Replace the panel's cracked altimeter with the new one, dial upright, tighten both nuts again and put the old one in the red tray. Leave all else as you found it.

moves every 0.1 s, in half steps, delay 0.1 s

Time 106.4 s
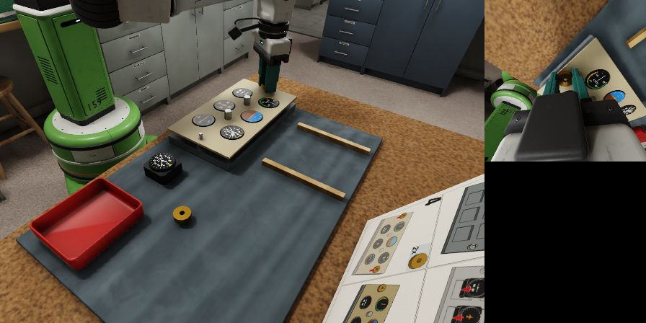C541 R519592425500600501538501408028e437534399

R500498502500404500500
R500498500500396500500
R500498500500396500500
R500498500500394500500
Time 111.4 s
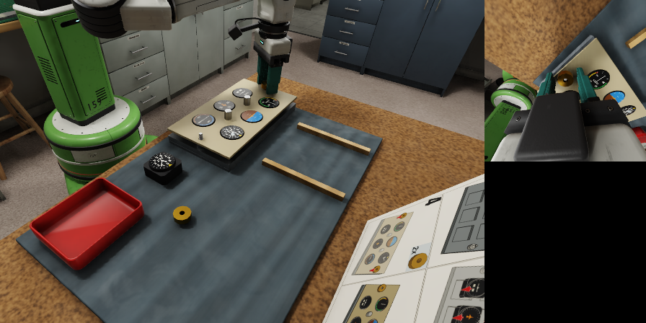C541 R519592425499600501537501407044e437540402

R500500502
hold
hold
R500500500500500500492
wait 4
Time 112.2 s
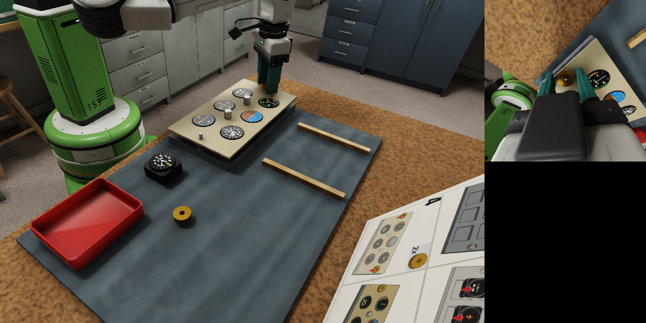C541 R519592425500600501537501407039e437540402

R500498500500500500492
hold
R500500500500500500492
hold
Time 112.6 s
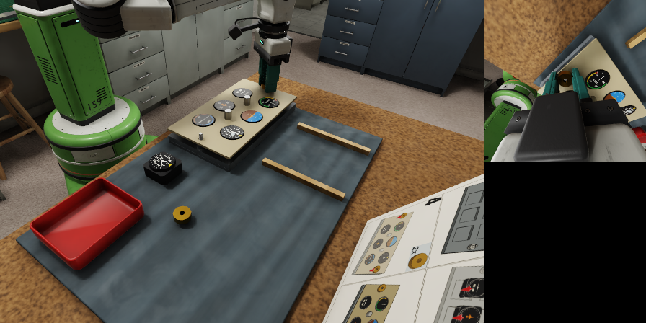C541 R519592425500600501537501407029e437540402

hold
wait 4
R500500500500476500500
R500500502500434500500
R500500502500404500500
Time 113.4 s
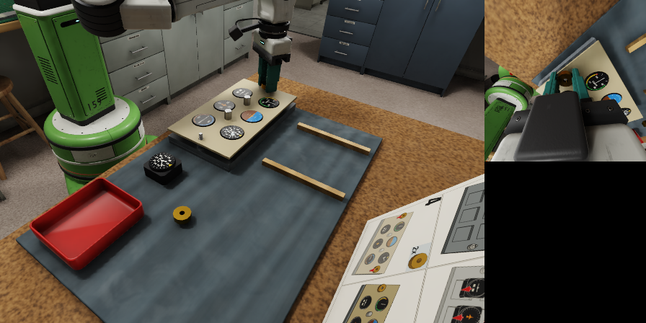C541 R519592425499600501549501413028e437539402

R498500502500396500500
R498500500500394500500
R500500500500394500500
R500498500500394500500
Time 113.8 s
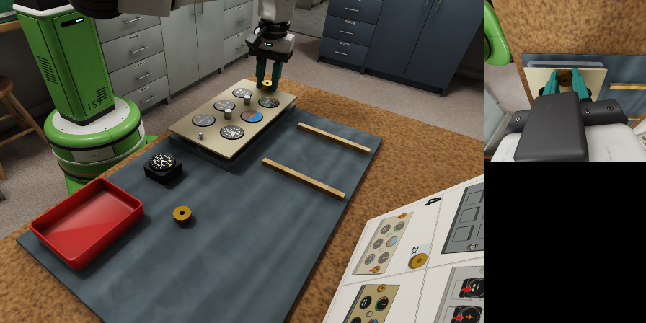C541 R519592425499600500596501472028e439530397

R500498500500394498500
R500498500500394498500
R500498500500394500500
R500498500500396500500
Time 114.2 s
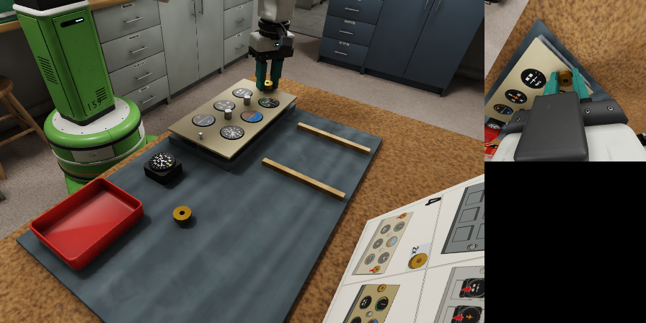C541 R519592425499600500588501548028e441521393

R500498500500396500500
R500498500500394500500
R500498500500394498500
R500500500500394498500
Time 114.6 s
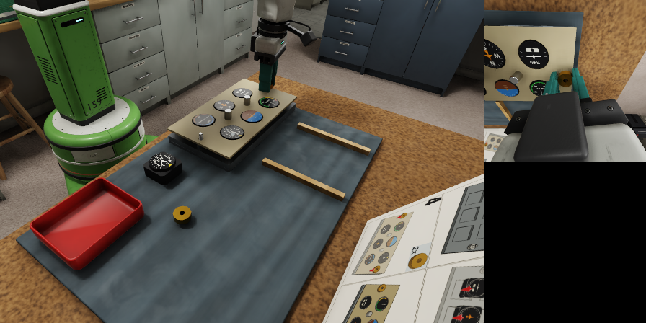C541 R519592425499600499529501596028e444512391

R500500500500394500500
R500500500500418500500
R500500500500460500500
hold
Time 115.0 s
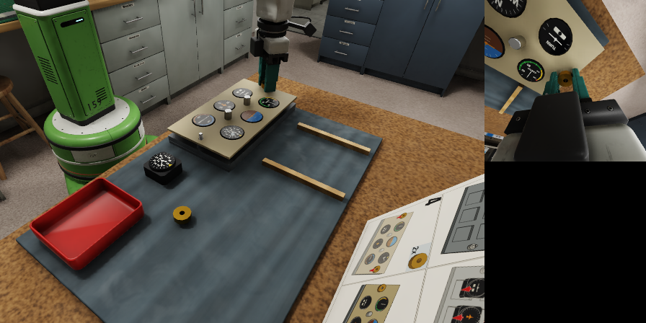C541 R519592426500600499464501593028e446505390

hold
R500496500
hold
hold
R500500500500500500516
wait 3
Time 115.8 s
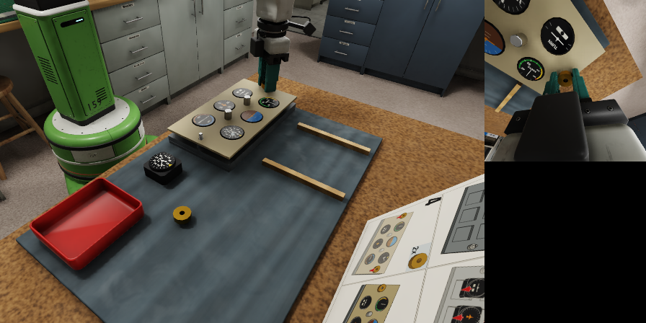C541 R519592426500600499463501593030e446504390

hold
hold
hold
R500498500500520500500
R500498500500564500500
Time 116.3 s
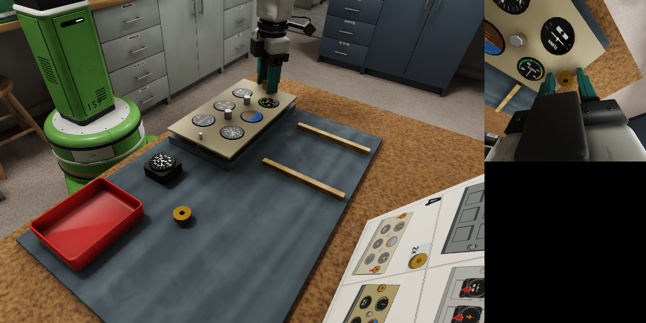C541 R519592425500600499463501593044e446504390

R500500500500596500500
R498500502500608500500
R500500502500610500500
R500500500500610502500
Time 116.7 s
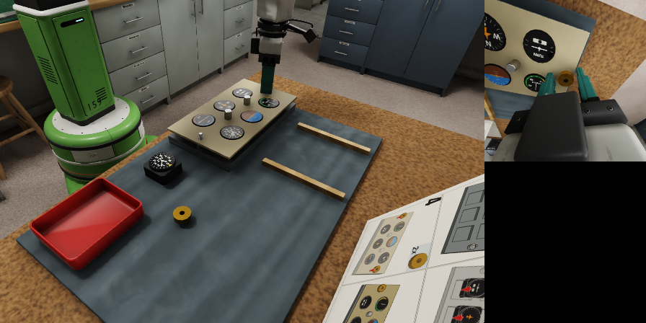C541 R519592425500600500523500597044e443511391

R500500498500610502500
R500500500500610502500
R500500500500610500500
R500500500498608500500
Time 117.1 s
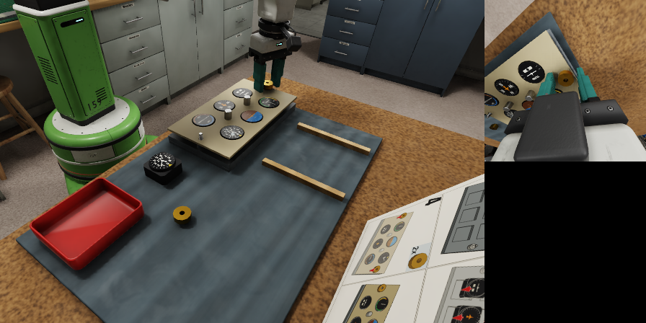C541 R519592425499600500587501550044e441521394

R500500502498608502500
R500500502500610502500
R500500500500610500500
R500500500500610500500
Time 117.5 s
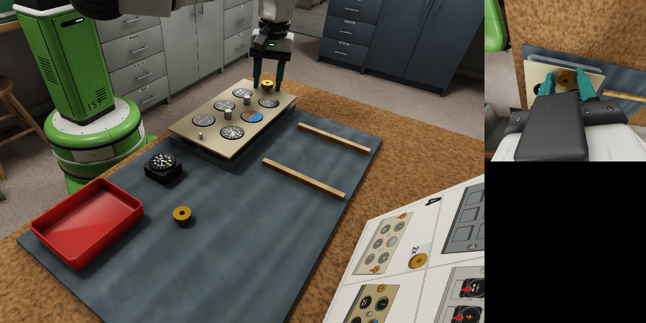C541 R519592425499600501596502471044e438532398

R502498500500610500500
R500500500500602500500
R500500502500564502500
hold
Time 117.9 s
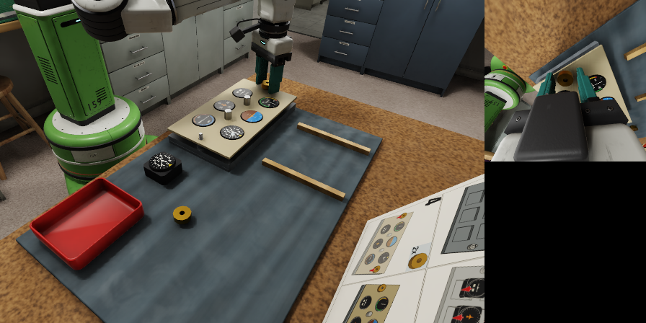C541 R519592425500600502546502411044e436543404

hold
R498500500500500500500
hold
hold
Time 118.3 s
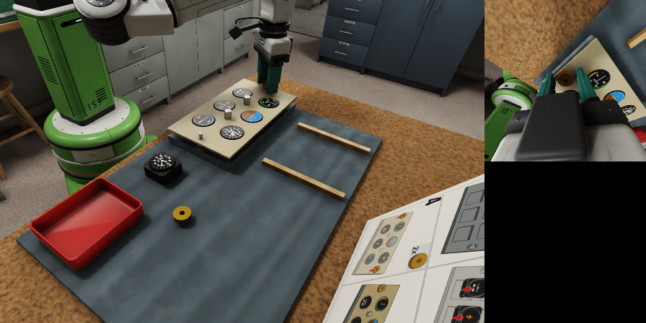C541 R519592425499600502537502407044e437545405

hold
R500498500500500500492
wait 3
R500500500
R500500500500500500492
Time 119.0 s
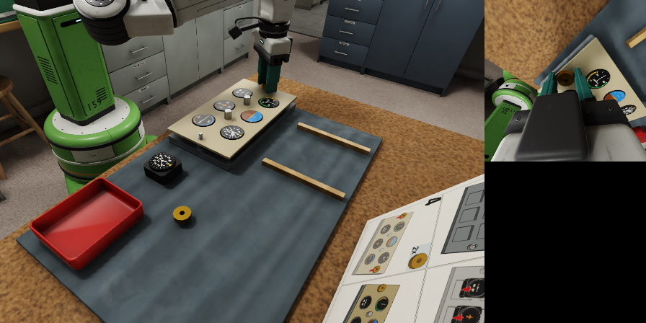C541 R519592425499600502537502407036e437545405

hold
R500500500500500500492
hold
hold
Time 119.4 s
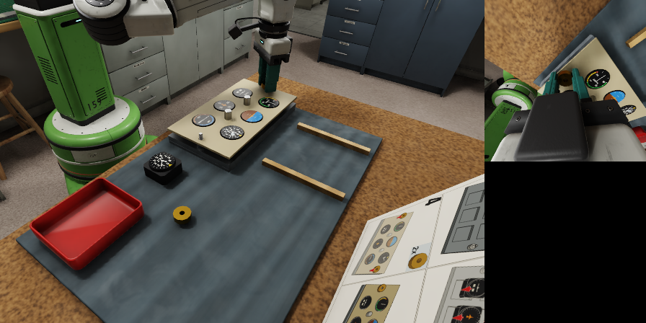C541 R519592425499600502537502407028e437545405

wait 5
R500500500500476500500
R500500502500434498500
R500500502500404498500
R500500500500396500500
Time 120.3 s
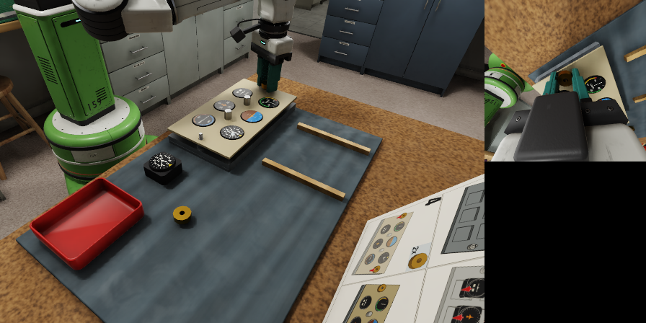C541 R519592425499600501564502423028e437542403

R500500500500396500500
R500500500500394500500
R500500500500394500500
R500500500500394500500
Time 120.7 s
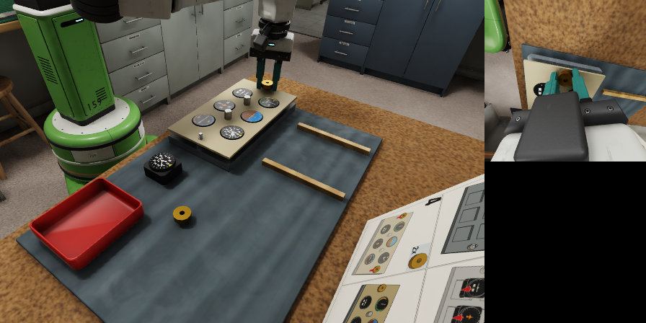C541 R519592425499600500600501491028e438532398

R500500500500394500500
R500500500500394498500
R500500502500394498500
R500500502500394500500
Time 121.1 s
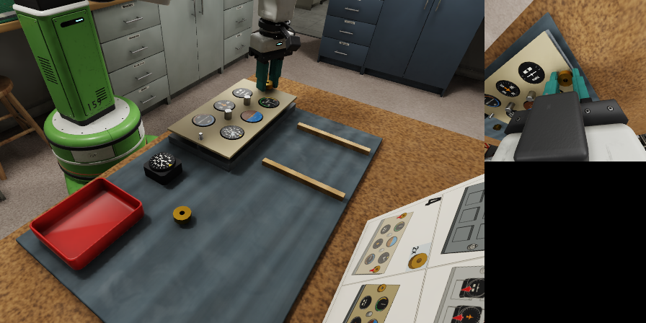C541 R519592425499600499577501564028e441522394

R500500500500394500500
R500500500500396500500
R500500500500396500500
R500500500500394500500
